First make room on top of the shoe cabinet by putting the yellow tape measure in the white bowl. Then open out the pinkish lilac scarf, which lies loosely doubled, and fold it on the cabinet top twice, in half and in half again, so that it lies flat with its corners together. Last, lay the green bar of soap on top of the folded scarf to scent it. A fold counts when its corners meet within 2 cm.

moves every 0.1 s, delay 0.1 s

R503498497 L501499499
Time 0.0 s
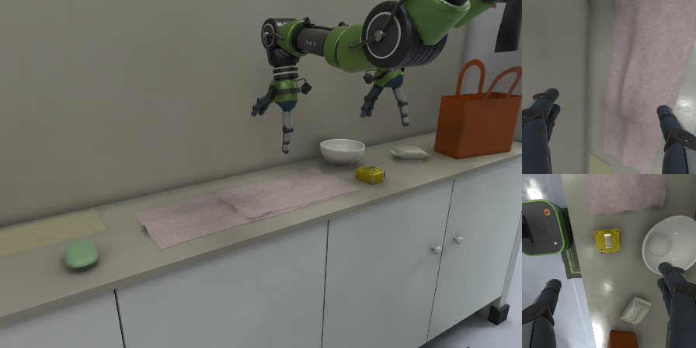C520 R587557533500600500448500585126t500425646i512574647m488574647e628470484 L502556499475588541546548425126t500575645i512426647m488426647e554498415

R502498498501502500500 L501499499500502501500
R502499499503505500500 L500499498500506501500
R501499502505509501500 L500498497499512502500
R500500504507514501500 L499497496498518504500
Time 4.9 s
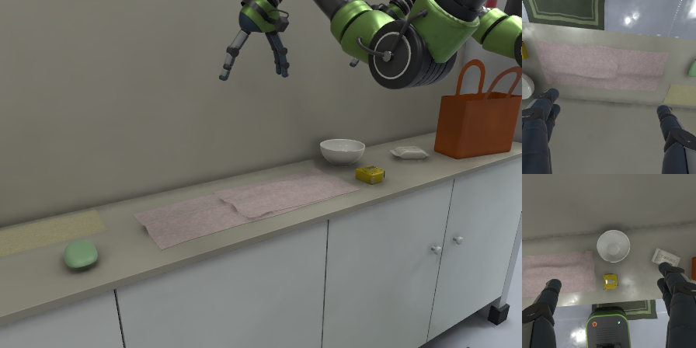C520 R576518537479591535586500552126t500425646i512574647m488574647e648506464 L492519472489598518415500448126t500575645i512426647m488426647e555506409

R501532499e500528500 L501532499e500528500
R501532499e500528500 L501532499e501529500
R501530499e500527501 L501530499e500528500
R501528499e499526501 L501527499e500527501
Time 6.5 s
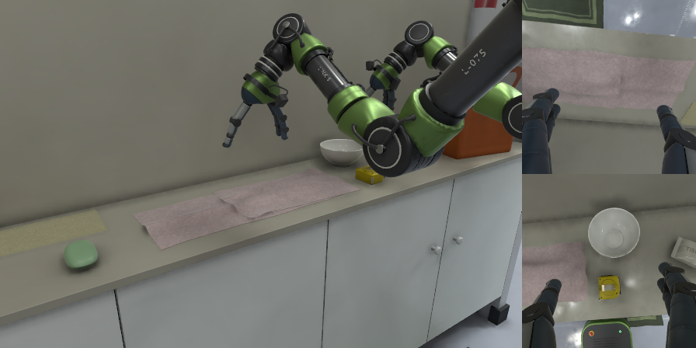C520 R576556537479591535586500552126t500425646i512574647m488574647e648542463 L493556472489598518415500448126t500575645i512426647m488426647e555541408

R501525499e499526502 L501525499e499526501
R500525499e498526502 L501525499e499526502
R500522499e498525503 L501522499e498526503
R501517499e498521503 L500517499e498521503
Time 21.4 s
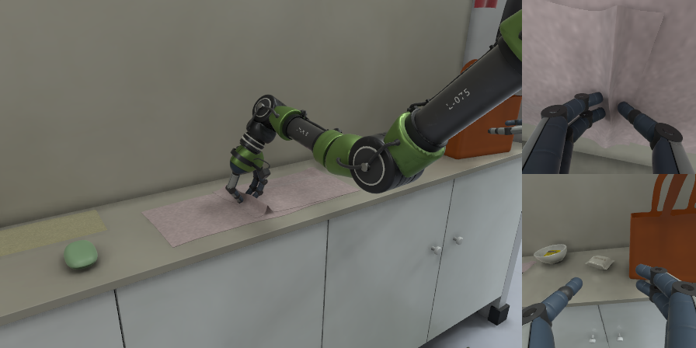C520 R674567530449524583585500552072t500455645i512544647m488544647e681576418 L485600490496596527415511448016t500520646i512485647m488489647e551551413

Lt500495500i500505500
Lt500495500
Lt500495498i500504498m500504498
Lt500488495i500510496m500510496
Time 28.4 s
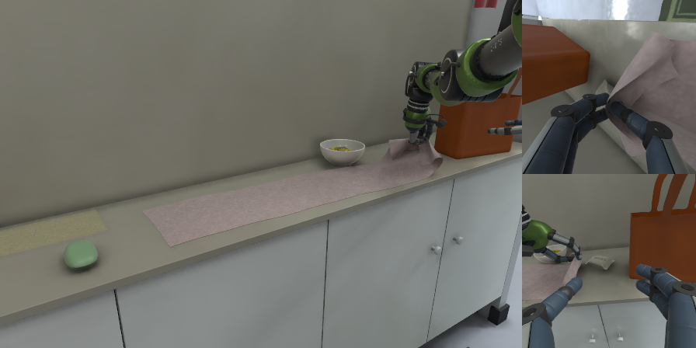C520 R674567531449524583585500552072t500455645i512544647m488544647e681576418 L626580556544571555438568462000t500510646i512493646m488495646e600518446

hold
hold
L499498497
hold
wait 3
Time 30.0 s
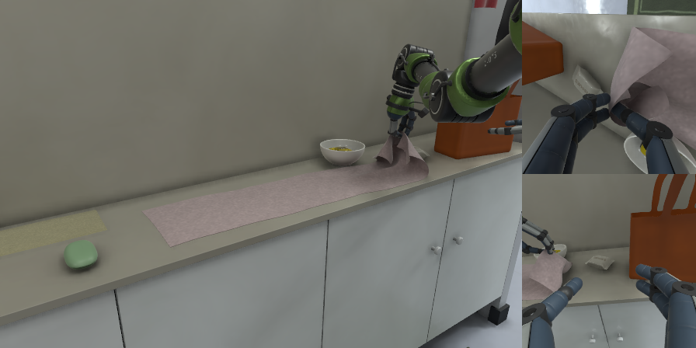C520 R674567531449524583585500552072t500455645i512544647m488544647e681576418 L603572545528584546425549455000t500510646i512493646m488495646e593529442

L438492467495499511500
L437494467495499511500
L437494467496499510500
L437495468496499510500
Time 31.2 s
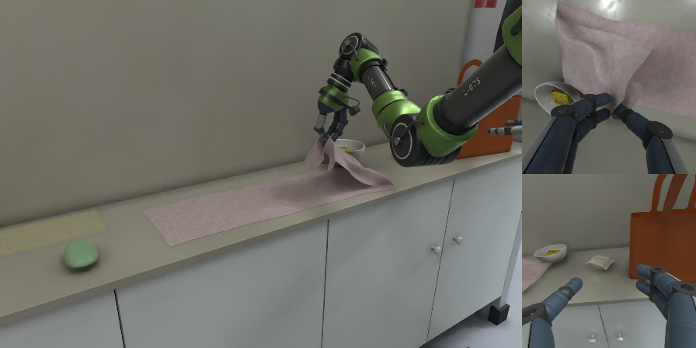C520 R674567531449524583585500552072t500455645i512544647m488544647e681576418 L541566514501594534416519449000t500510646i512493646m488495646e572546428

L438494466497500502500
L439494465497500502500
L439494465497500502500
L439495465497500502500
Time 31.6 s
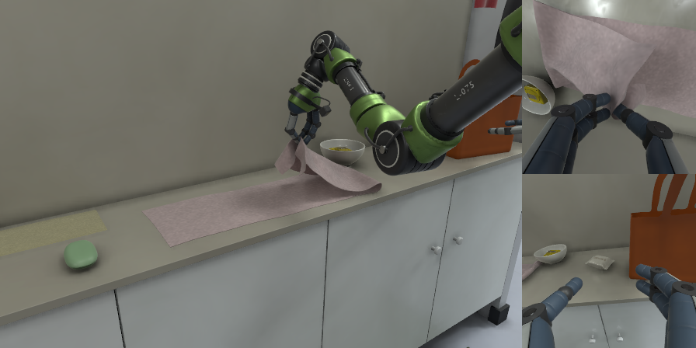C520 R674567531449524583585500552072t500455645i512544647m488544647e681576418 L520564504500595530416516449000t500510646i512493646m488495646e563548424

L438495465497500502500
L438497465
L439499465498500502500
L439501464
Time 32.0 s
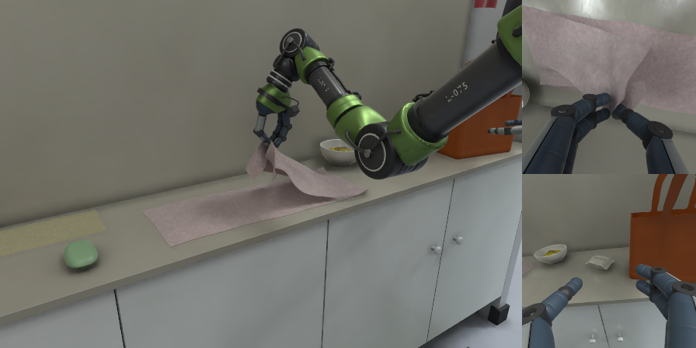C520 R674567531449524583585500552072t500455645i512544647m488544647e681576418 L500563493498596527415513448000t500510646i512493646m488495646e553547420

L439501464499500502500
L439502464
L439502464500500502500
L440503464499500502500
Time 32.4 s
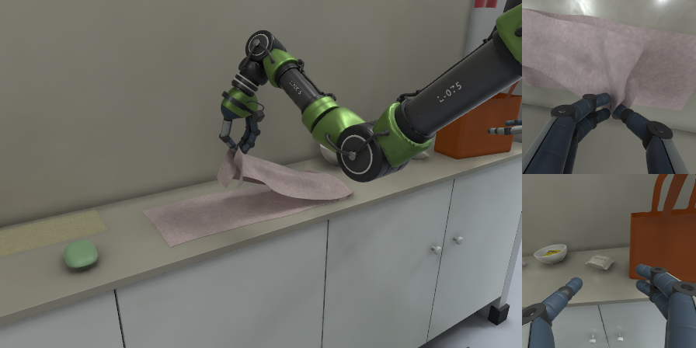C520 R674567531449524583585500552072t500455645i512544647m488544647e681576418 L480564482497597526415511448000t500510646i512493646m488495646e544546415

L441505465
L444509467499500502500
L447514469
L452520471500500502500
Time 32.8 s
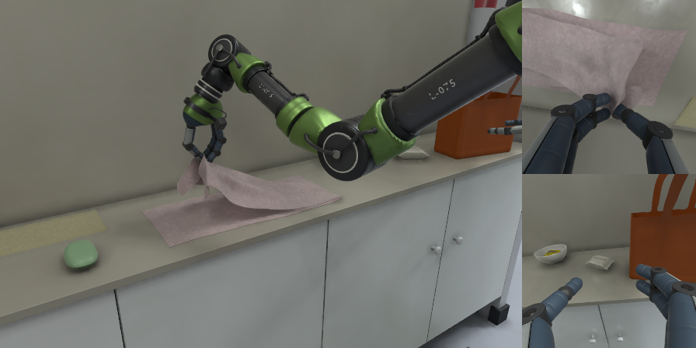C520 R674567531449524583585500552072t500455645i512544647m488544647e681576418 L460566471496597525415509449000t500510646i512493646m488495646e535543410

L457522473500499502500
L466520478
L475515484
L486509490500500501500
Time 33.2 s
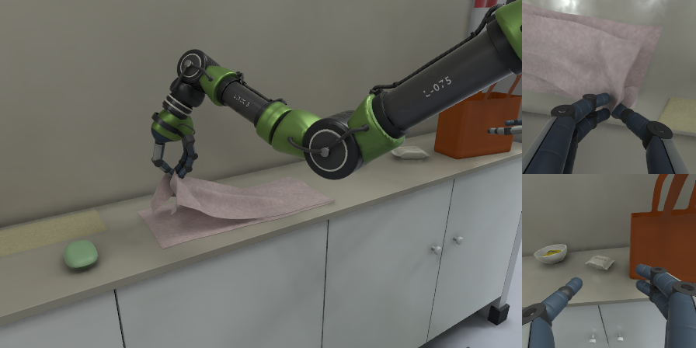C520 R674567530449524583585500552072t500455645i512544647m488544647e681576418 L445573462494597525415508448000t500510646i512493646m488495646e529541406

R501500499
hold
L501499499500500501500
hold
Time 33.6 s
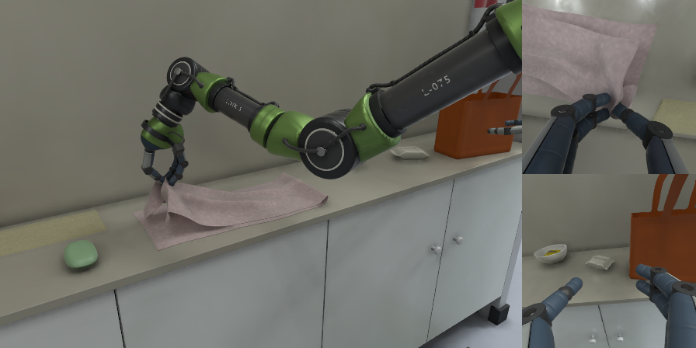C520 R674567530449524583585500552072t500455645i512544647m488544647e681576418 L441575460494597525415508448000t500510646i512493646m488495646e527540405

L501499500
hold
hold
hold
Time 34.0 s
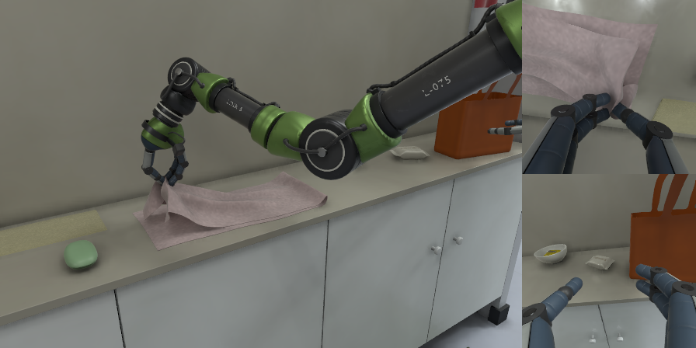C520 R674567530449524583585500552072t500455645i512544647m488544647e681576418 L441575460493597524415507448000t500510646i512493646m488495646e527540405

hold
hold
hold
hold
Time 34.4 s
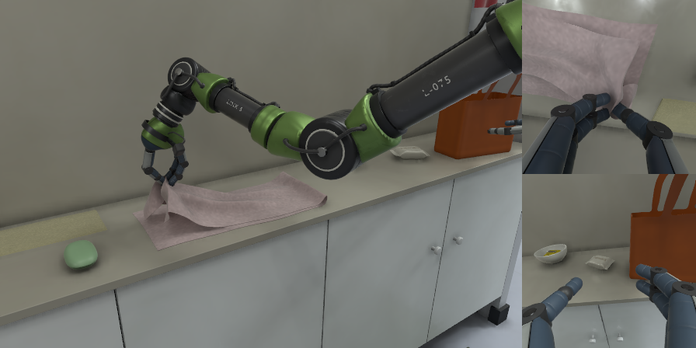C520 R674567530449524583585500552072t500455645i512544647m488544647e681576418 L441575460493597524415507448000t500510646i512493646m488495646e527540405

hold
hold
hold
L501499499498500502500
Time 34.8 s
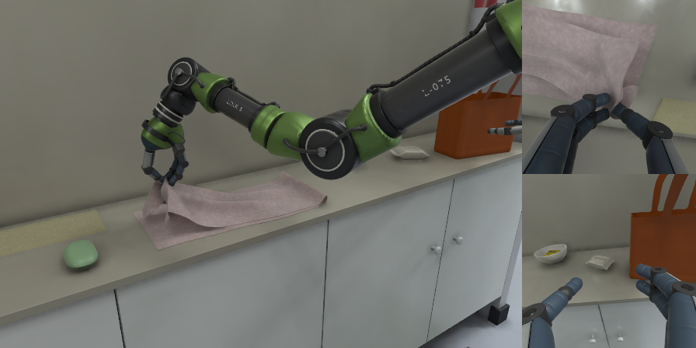C520 R674567530449524583585500552072t500455645i512544647m488544647e681576418 L441575460493597524415507448000t500510646i512493646m488495646e527540405

L501499499497500505500
L501500499494500510500
L501500499491500514500
L501501499489500517500
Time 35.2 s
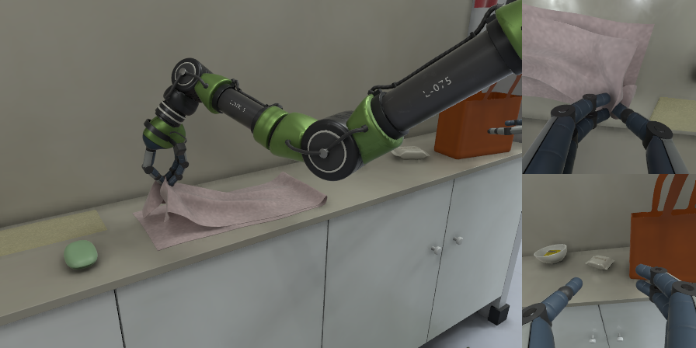C520 R673567530449524583585500552072t500455645i512544647m488544647e681576418 L441575460489597522415502448000t500510646i512493646m488495646e529541405

L501501500489500519500
L500502499488500519500
L500501499488500519500
L500501499488500519500
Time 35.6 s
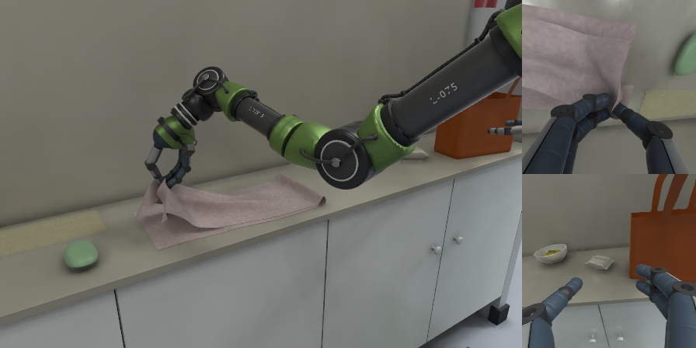C520 R674567530449524583585500552072t500455645i512544647m488544647e681576418 L440576459469595510417478449000t500510646i512493646m488496646e535546407

L501501499489500518500
L501501499491500515500
L501500499494500512500
L501500499496500507500
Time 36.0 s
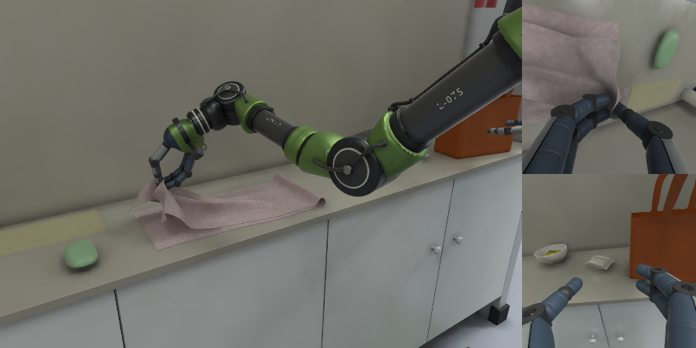C520 R674567530449524583585500552072t500455645i512544647m488544647e681576418 L440576459451587498423456453000t500510646i512493646m488496646e541549407

hold
hold
hold
hold
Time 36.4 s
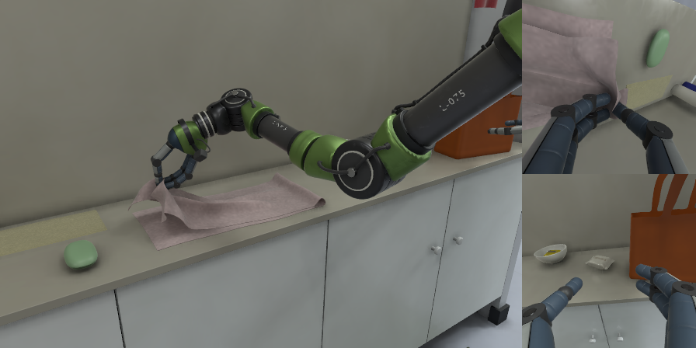C520 R674567530449524583585500552072t500455645i512544647m488544647e681576418 L440576459446584495426450455000t500510646i512493646m488496646e542550407

hold
hold
L501499500
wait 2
L498500498500501500500
L495500495500502500500
L490501492499503500500
L486502489498505499500
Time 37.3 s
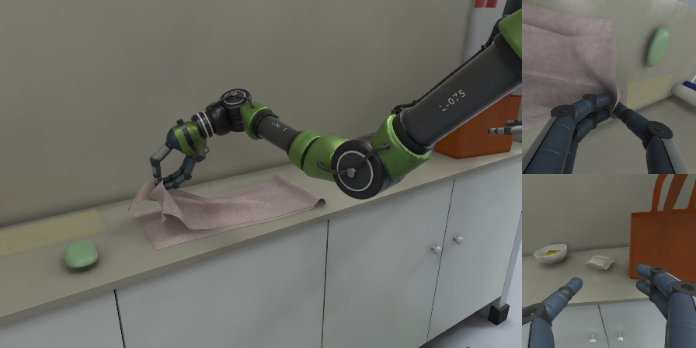C520 R674567530449524583585500552072t500455645i512544647m488544647e681576418 L439577458446584496426450456000t500510646i512493646m488496646e542550407

L482503488498506499500
L481503487498506499500
L482505487498506499500
L485507489499505499500
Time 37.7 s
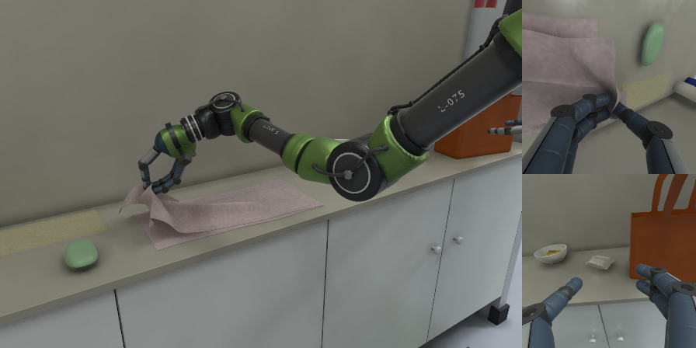C520 R674567530449524583585500552072t500455645i512544647m488544647e681576418 L433578455447585497422450462000t500510646i512493646m488496646e540550405

L490512492
L496516496500502500500
L502518500
L506518503
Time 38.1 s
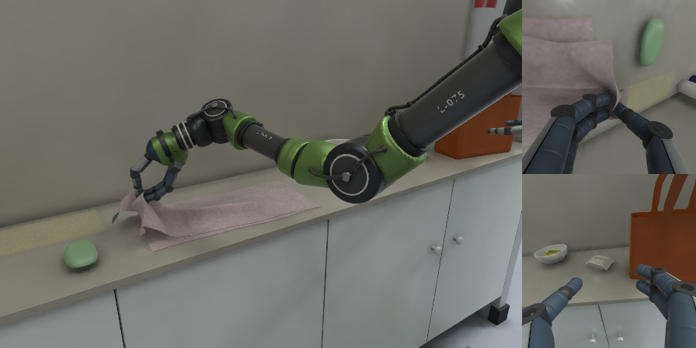C520 R674567530449524583585500552072t500455645i512544647m488544647e681576418 L430582453447585498421450465000t500510646i512493646m488496646e538550403

L510516505
L512515506
L514515507
L513514507
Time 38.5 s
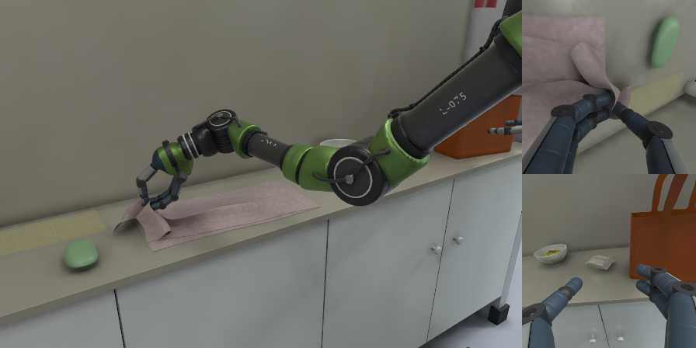C520 R674567530449524583585500552072t500455645i512544647m488544647e681576418 L433588455447585498421450465000t500510646i512493646m488496646e540551403

L511511505
L508508504
hold
hold
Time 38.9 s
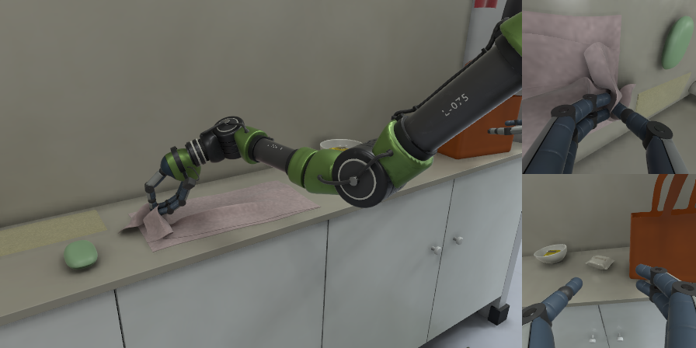C520 R674567530449524583585500552072t500455645i512544647m488544647e681576418 L436592457447585498421450465000t500510646i512494646m488496646e542552404

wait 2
L500500498500502499500
L498501497501504498500
L495504496502507495500
L493506494502510493500
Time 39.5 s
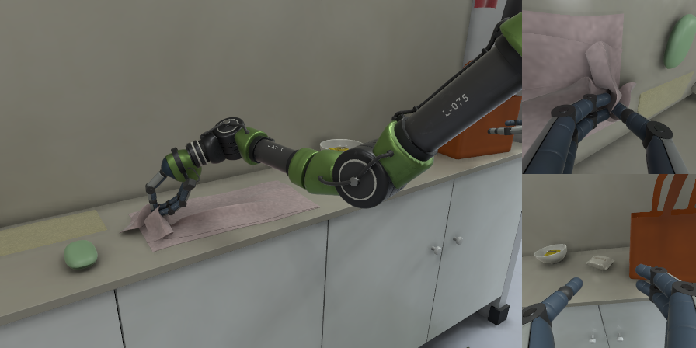C520 R674567530449524583585500552072t500455645i512544647m488544647e681576418 L436592457448585499420451467000t500510646i512494646m488495646e542553403

L491508493503512491500
L490508493503513491500
L489508493504513491500
L490508494504513492500
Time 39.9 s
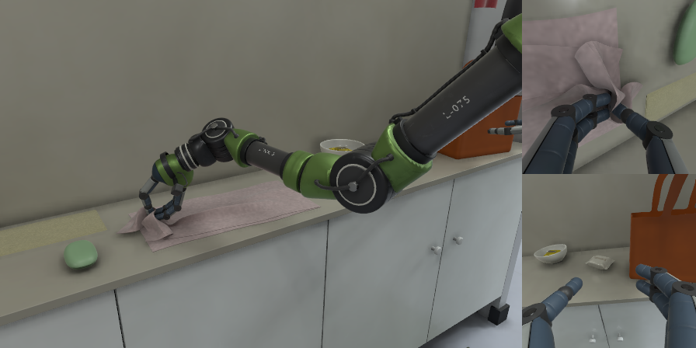C520 R674567530449524583585500552072t500455645i512544647m488544647e681576418 L433595455456590507412459476000t500510646i512494646m488495646e540553400

L492507494503511493500
L494505496503508495500
L496502497502505497500
hold
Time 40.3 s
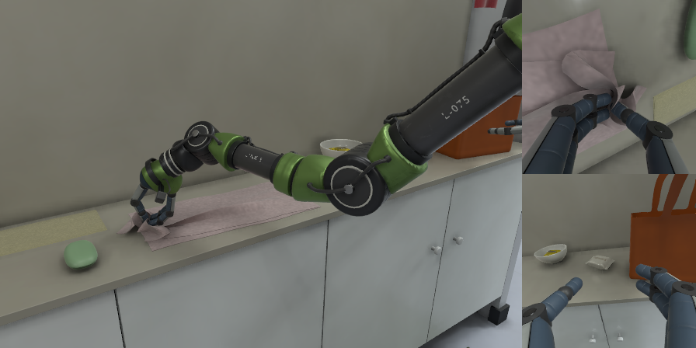C520 R674567530449524583585500552072t500455645i512544647m488544647e681576418 L431598454466593515406468486000t500510646i512494646m488495646e536553397

L500499499
hold
hold
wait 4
L500498499500497499500
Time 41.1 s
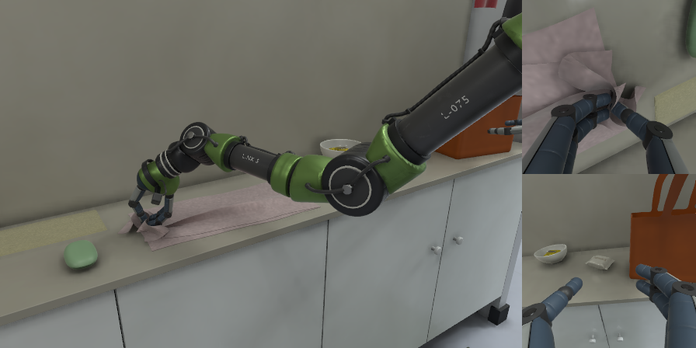C520 R674567530449524583585500552072t500455645i512544647m488544647e681576418 L430598454467593517406469488000t500510646i512494646m488495646e536552396

L499497499500493498500
L498494498501487497500
L497493497501483496500
L496492497501482496500
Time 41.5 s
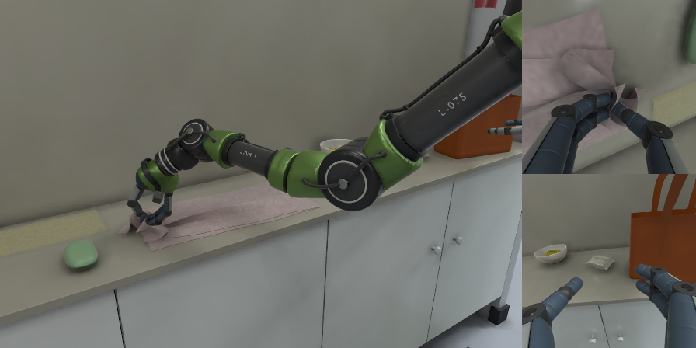C520 R674567530449524583585500552072t500455645i512544647m488544647e681576418 L430597453468594514406471479000t500510646i512494646m488495646e534551398

L496492497501483496500
L497494498501488497500t500503500i500496501m500496501
L499496498t500509500i500488501m500488501
L500498499500497499500t500513500i500484500m500483500
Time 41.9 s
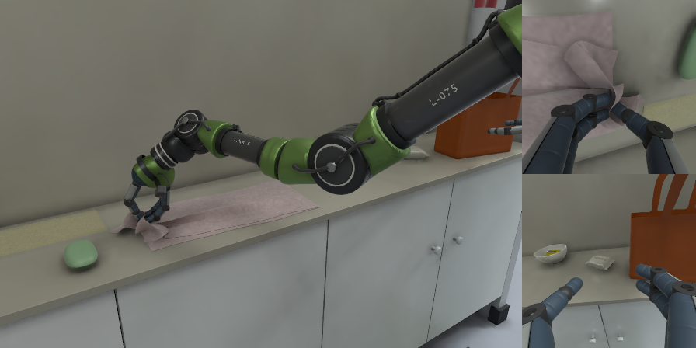C520 R674567530449524583585500552072t500455645i512544647m488544647e681576418 L428595453470595510410475463001t500511645i512493646m488494647e531545402

Lt500511500i500486500m500485500
Lt500507500
Lm500495500
L501498499
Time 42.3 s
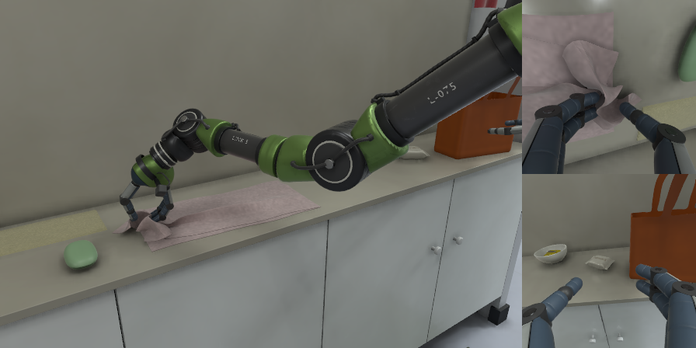C520 R674567530449524583585500552072t500455645i512544647m488544647e681576418 L428595453470595510411476462028t500523646i512478646m488478647e530544402

L501496499t500504500i500496500m500496500
L502489498502498498500t500510500i500488500m500490500
L503481497503496495500i500490500
L505470494503494493500t500507500
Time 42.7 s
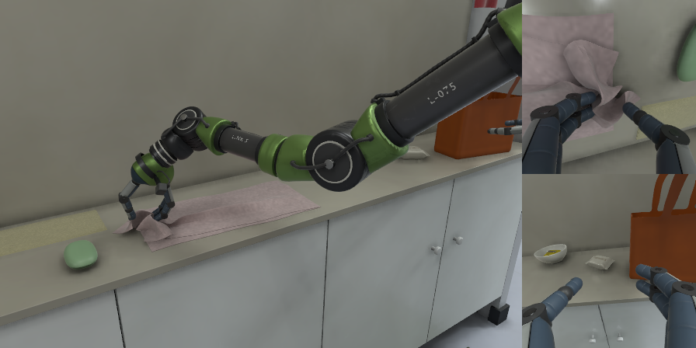C520 R674567530449524583585500552072t500455645i512544647m488544647e681576418 L428594453471595510411477460040t500529646i512472647m488472647e530544402

L507461492503493491500
L511455488503492491500
L513454485502492491500
L513460485501494492500
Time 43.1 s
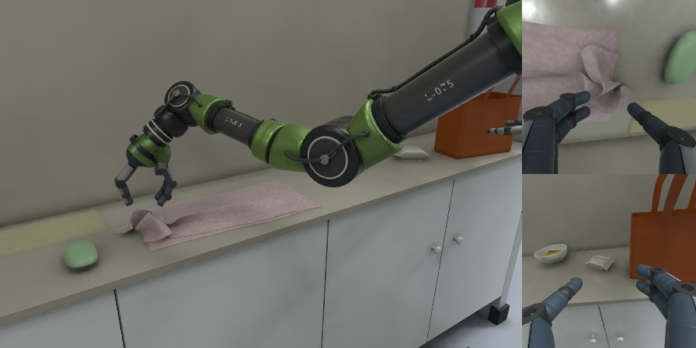C520 R674567530449524583585500552072t500455645i512544647m488544647e681576418 L431582450479597512413487453049t500534646i512467647m488467647e528542402

L511468488500496494500
L507480492
L504490496500499498500
L502496498500499499500
